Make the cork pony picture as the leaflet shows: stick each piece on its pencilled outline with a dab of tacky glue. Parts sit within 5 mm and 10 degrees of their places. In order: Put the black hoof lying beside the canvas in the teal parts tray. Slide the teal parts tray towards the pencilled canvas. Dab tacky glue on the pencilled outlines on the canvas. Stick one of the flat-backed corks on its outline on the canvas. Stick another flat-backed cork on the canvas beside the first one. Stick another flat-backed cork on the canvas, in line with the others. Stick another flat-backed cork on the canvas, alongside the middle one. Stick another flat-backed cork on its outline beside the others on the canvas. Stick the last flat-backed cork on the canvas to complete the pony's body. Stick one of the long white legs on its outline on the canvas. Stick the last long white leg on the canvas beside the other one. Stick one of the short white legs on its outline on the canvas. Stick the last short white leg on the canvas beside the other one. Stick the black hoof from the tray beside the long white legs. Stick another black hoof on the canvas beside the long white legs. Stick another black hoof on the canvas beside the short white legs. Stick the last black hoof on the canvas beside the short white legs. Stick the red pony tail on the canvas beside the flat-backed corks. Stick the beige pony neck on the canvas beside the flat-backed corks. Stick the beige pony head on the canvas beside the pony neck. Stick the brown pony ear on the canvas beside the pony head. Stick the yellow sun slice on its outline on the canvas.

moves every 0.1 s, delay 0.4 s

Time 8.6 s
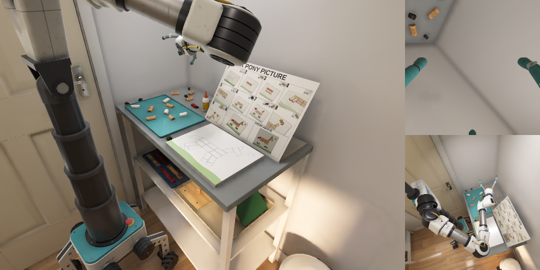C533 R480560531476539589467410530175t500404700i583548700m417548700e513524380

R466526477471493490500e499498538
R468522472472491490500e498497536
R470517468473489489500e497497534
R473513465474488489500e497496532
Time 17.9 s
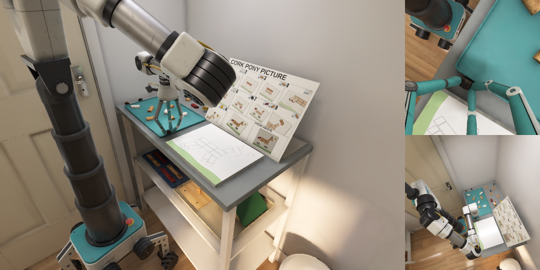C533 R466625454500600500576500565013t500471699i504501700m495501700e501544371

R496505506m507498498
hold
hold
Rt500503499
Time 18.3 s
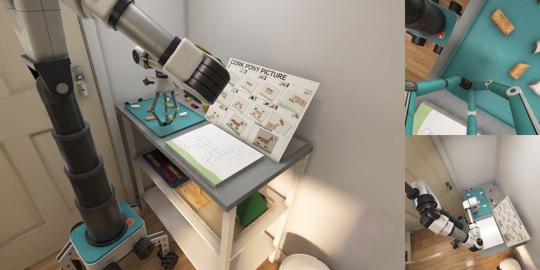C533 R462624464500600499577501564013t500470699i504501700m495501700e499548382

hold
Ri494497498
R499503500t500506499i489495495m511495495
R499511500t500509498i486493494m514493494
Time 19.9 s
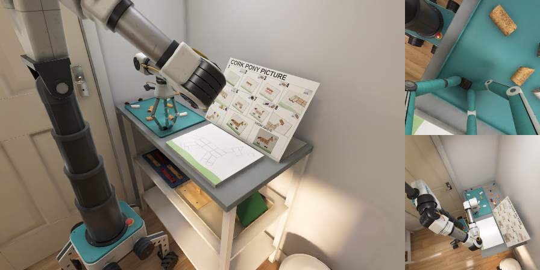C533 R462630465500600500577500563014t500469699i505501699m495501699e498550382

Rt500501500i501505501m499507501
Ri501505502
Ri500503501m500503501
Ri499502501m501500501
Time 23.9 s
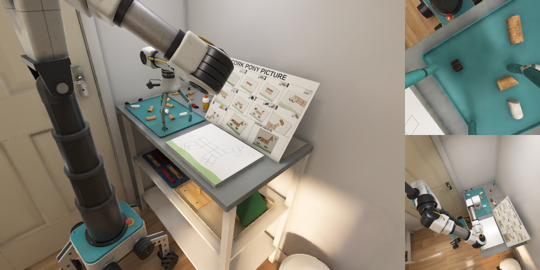C533 R467628471500600500538500592137t500425700i565537700m435537700e502545388

R506500489
R507500487
R507500487
R507500486t500499499m498500499
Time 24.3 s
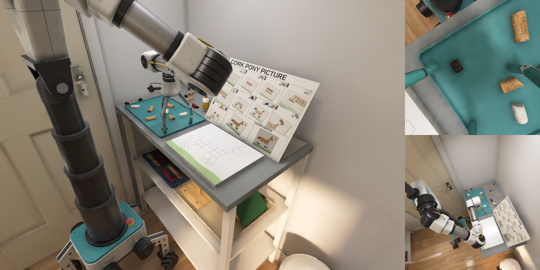C533 R468630470500600500538500592137t500425700i565537700m436537700e502545388

R507500486
R506500488t500498499m497499499
R505499490
hold
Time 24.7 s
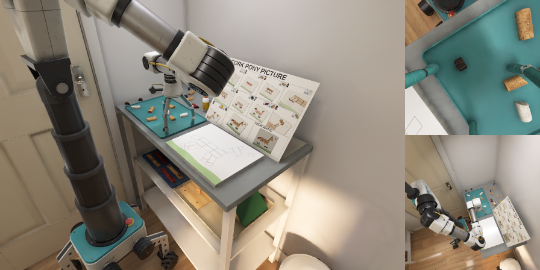C533 R471630466501600500538500592136t500426700i565537700m436539700e503544383

Rt500497500i500501499m496499500
R497496501m496498500
R495491505
R494483506e504494506
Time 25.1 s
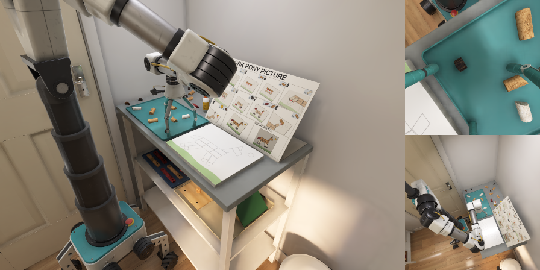C533 R472630463500600500538500592136t500426699i565537700m436539699e503543380

R494477506t500501500e506491505
R495480504m501501500
Rm502501500
Rt500501500
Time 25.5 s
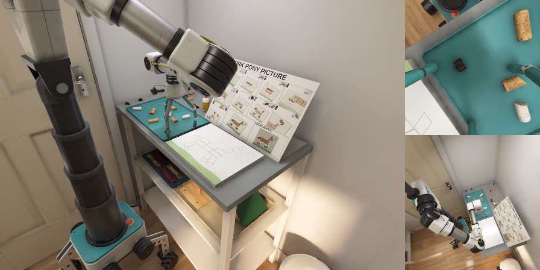C533 R472629463500600500538500592140t500423699i565538699m433537699e503542380

hold
hold
hold
hold
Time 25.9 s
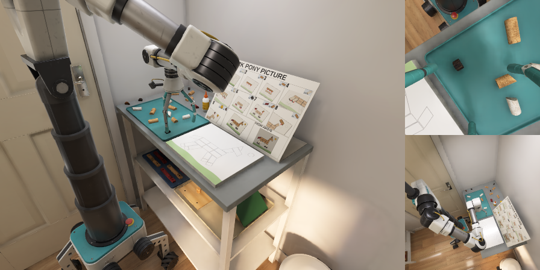C533 R471624465500600500538500592139t500424699i565538699m434537699e505540382

Rt500522501i480488501m521489501
Ri476486502m524487502
Rt500517500i479488502m521488502
Ri484490501m517490501
Ri484490501m517490501
Ri484490500m517490500
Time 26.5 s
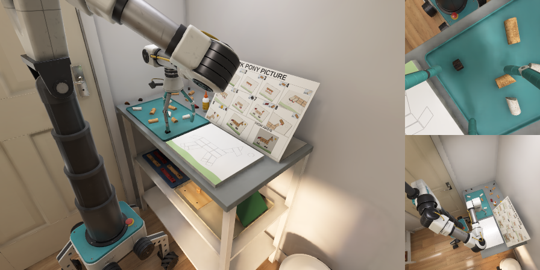C533 R471624465500600500538500592099t500443700i548528700m452528700e505540382

Ri484491500m516491500
Ri484491499m516490499
Ri484491498m516491498
Ri489494498
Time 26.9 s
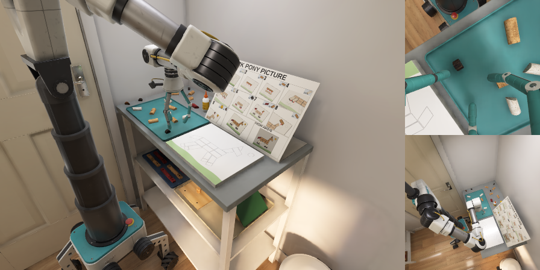C533 R471624465500600500538500592063t500448700i527515702m474515702e505540382

hold
hold
hold
R499497505500499499500
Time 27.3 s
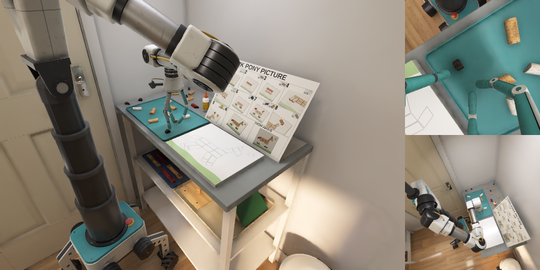C533 R471624465500600500538500592033t500448700i508504700m493504700e505540382

R500495511500499498500
R501492523500498494500
R502489533500496488500
R502487543499493480500
R501485549497491472500
R500484554496490465500
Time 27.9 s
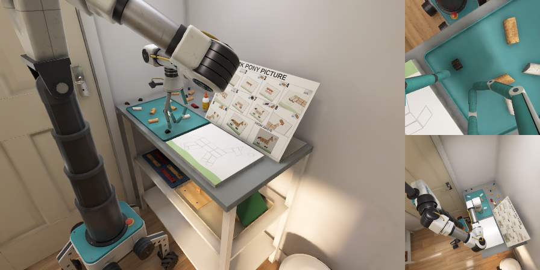C533 R471623467501600500538500593031t500448700i506504700m494504700e505541385

R500484556494489460500
R501485558493488458500e465501593
R503486558492488458500e460495591
R504490557492489460500e458485588
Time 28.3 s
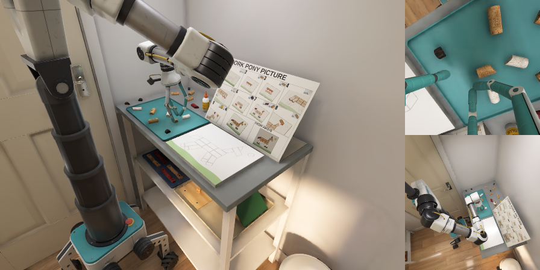C533 R474619479522597499530494595031t500448700i506504700m494504700e501544405

R507496553491491462500e456478582
R514505546492493467500e456482567
R522513537493495473500e460491547
R528518525496496482500
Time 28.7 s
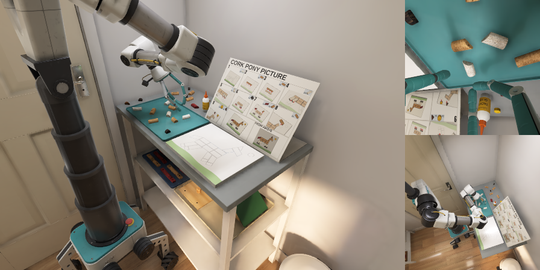C533 R477614498562578497514492599031t500448700i506504700m494504700e488544435

R529519513
R524516505
R517512501500499499500
R510507500
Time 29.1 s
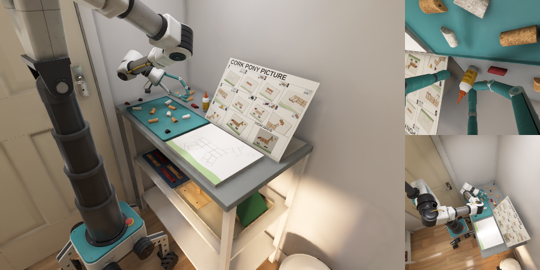C533 R483615512586551497505498600031t500448700i506504700m494504700e475540453

hold
hold
hold
hold
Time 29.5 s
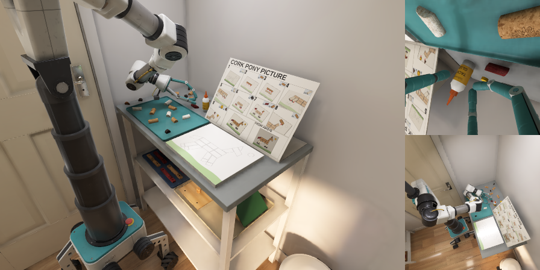C533 R491619514589546498503499600031t500448700i506504700m494504700e474541453

R506502501
R515506501
R522507500
R524507500
R523504499
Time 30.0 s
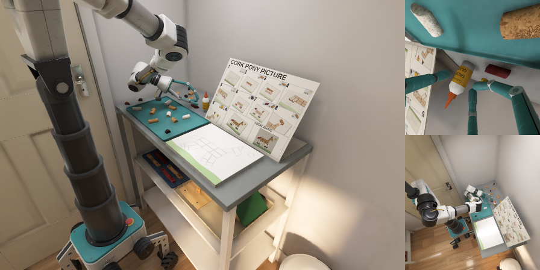C533 R492620514589546498503499600031t500448700i506504700m494504700e475541452

R520501499
R512500497
R506499496
hold
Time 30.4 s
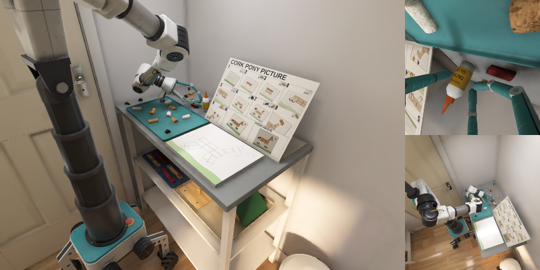C533 R498623515589546498503499600031t500448700i506504700m494504700e476541451

hold
hold
hold
Rt500505500i496498500m504498500
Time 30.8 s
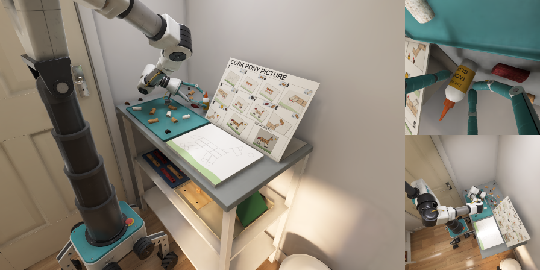C533 R503623514589546498503499600031t500448700i506504700m494504700e478541449

hold
Rt500505500
Rt500505500
Rt500505500i497499499m503499499
Rt500505500
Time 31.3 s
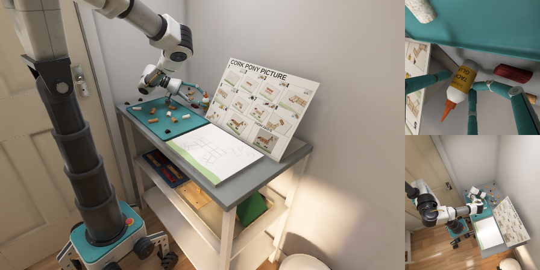C533 R503623514589546498503499600028t500451700i505503700m495503700e479541449

Rt500505500
Rt500504499i493497497m508496497
Rt500509498i487493494m514492493
Rt500514497i481489491m520489490
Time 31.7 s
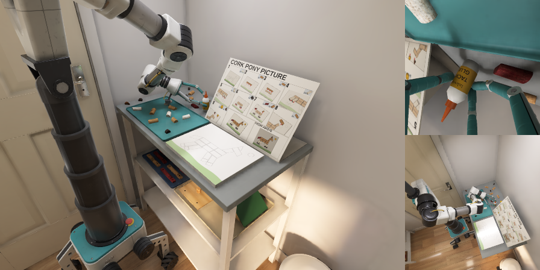C533 R503623514589546498503499600023t500458700i505502700m495502701e479541449

Ri481490491m520489490
Rt500514498i480490491
hold
hold
hold
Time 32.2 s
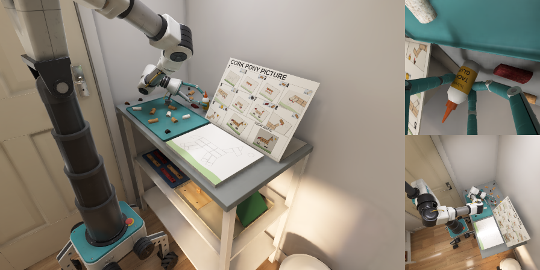C533 R503623514589546498503499600020t500460699i504502700m496502700e479541449

hold
Re499504497
R498499500e497517488
Re493529479
Re488537473
Re483539472
Re479538473
Re475537475
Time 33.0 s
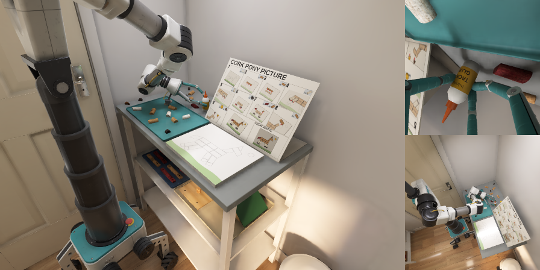C533 R503623514589546498503499600019t500460699i504502700m496502700e478545446

Re472535477
Re469533479
Re467530481
Re464527483
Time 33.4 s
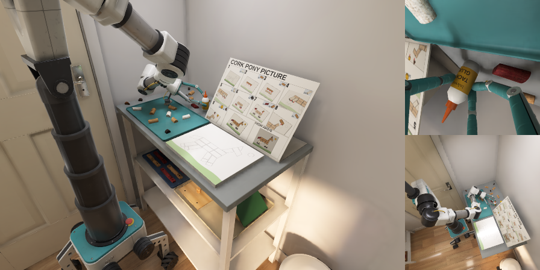C533 R503623514588547498503499600019t500460699i504502700m496501700e474554440

Re462525485
Re460523488
Re459520490
Re457517492
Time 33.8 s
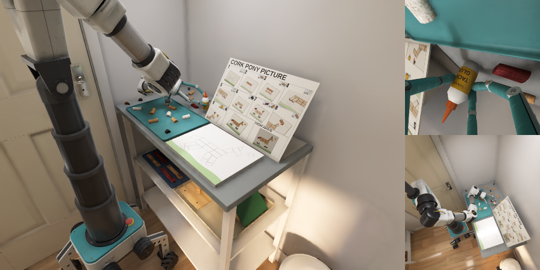C533 R503623514588547498503499600019t500460699i504502700m496501700e462567432

Re456514495
R499499499e455512497
Re455509499
Re454506502
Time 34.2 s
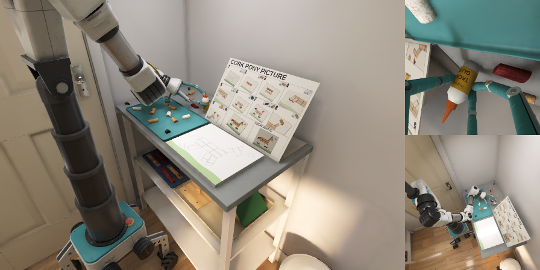C533 R503623514588547498503499600019t500460699i504502700m496501700e449573428

R499497499e459503503
R498493499e474502502
R495486499e488501500
R488478500e493502498
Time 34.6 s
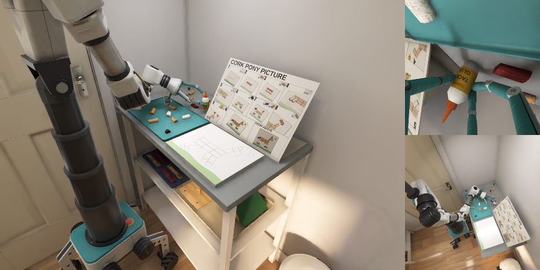C533 R503623514588547498503499600019t500460699i504502700m496501700e438576427

R479471499
R473470492498499499500
R474472483494495499500
R482476471484487499500
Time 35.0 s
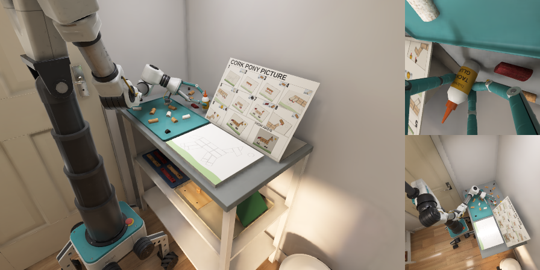C533 R503622513588547498503499600019t500460699i504502700m496501700e428577428

R491479463473479498500e500515450
R498482458462471496500
R501484458455466494500
R503487459451463492500
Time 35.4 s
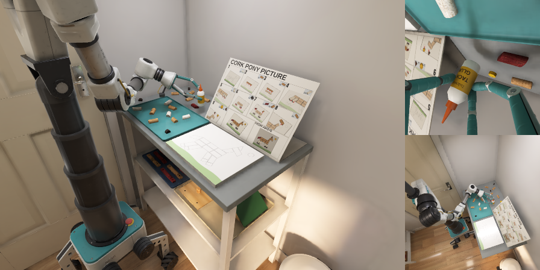C533 R496613512589546499501501600019t500460699i504502700m496501700e424579424

R504488461449462489500
R505489461448463486500
R505490460448463484500
R505492459448465482500
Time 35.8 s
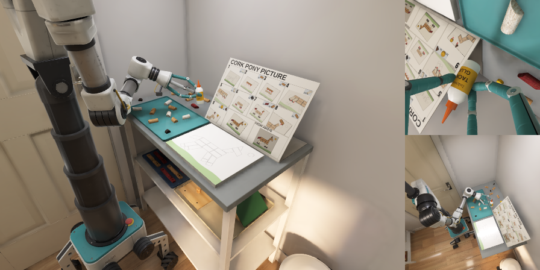C533 R495607500589545507475534591019t500460699i504502700m496502700e426583407

R505494459448465480500
R505495459449467477500e555474440
R505497460449468475500
R505499459449469473500
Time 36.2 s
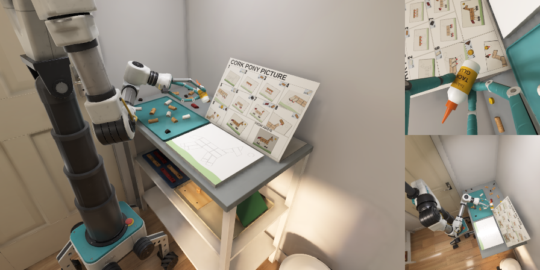C533 R497603489589541521454578543019t500460699i504502700m496502700e439584386

R505500459449470471500
R506501459450472469500
R506502459451474467500
R506504460452476466500
